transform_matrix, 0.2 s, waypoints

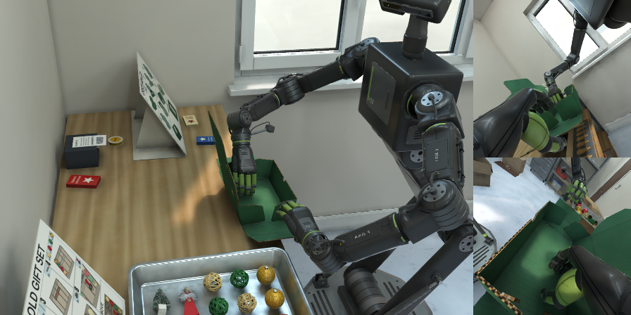R 473 -73 818, 1 0 -100, 0 100 0, 42, tips 15 18 125, 21 76 125, 4 75 125, -13 76 122, -28 78 110. L 403 220 876, 10 -70 -71, -10 70 -71, 63, tips 15 -7 125, 21 -85 126, 4 -85 125, -13 -86 122, -27 -88 109. Base. Camera 806 1357 1791, -17 -85 -51, -98 19 2
right matrix: -1.000 0.005 0.005 0.473 0.005 1.000 -0.001 -0.073 -0.005 -0.001 -1.000 0.818; gripper: 0.042; thumb: 0.015 0.018 0.125; index: 0.021 0.076 0.125; middle: 0.004 0.075 0.125; ring: -0.013 0.076 0.122; little: -0.028 0.078 0.110
left matrix: -0.990 -0.101 0.097 0.403 -0.140 0.702 -0.699 0.220 0.002 -0.705 -0.709 0.876; gripper: 0.063; thumb: 0.015 -0.007 0.125; index: 0.021 -0.085 0.126; middle: 0.004 -0.085 0.125; ring: -0.013 -0.086 0.122; little: -0.027 -0.088 0.109
base: 0.000 0.000 0.000

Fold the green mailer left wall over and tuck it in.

right matrix: -1.000 0.008 -0.003 0.471 0.008 1.000 0.006 -0.075 0.003 0.006 -1.000 0.805; gripper: 0.041; thumb: 0.016 0.020 0.125; index: 0.021 0.076 0.126; middle: 0.004 0.076 0.125; ring: -0.013 0.076 0.121; little: -0.028 0.077 0.110
left matrix: -0.988 -0.109 0.107 0.405 -0.153 0.708 -0.690 0.204 -0.001 -0.698 -0.716 0.906; gripper: 0.061; thumb: 0.015 -0.008 0.124; ring: -0.013 -0.086 0.121
